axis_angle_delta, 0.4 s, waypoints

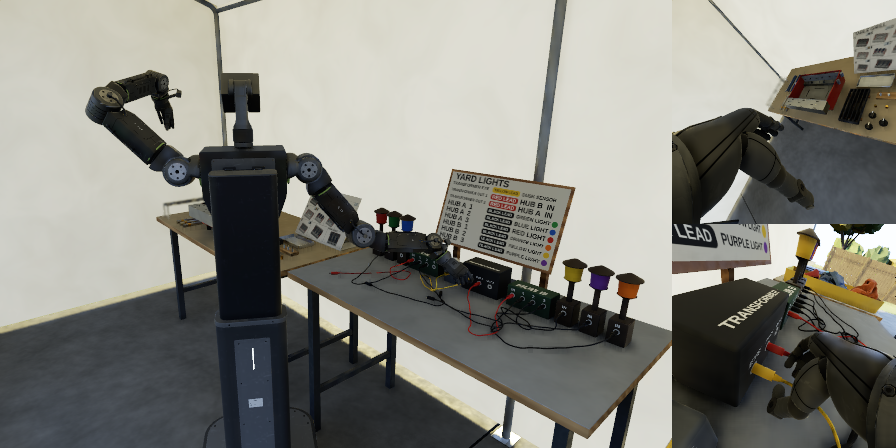R 41 -807 862, 16 -39 -91, -89 -46 4, 15, tips 14 20 91, 14 59 91, 5 36 62, -8 34 56, -18 33 50. L 480 304 1435, 0 0 -100, -100 0 0, 81, tips 13 10 103, 18 -89 104, 3 -90 105, -11 -90 102, -24 -88 86. Base. Camera -1462 -55 1570, 95 -16 -28, -16 -99 0

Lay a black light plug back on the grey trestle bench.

right position: -0.4 0.9 2.7; rotation: -0.77 -0.64 0.07 0.1; gripper: 1.5; thumb: 0.0 0.0 0.0; index: 0.0 0.0 0.0; middle: 0.0 0.0 0.0; little: 0.1 0.0 0.0
left position: 0.0 0.0 0.0; rotation: -0.50 -0.86 0.13 0.1
base: 0.0 0.0 0.0
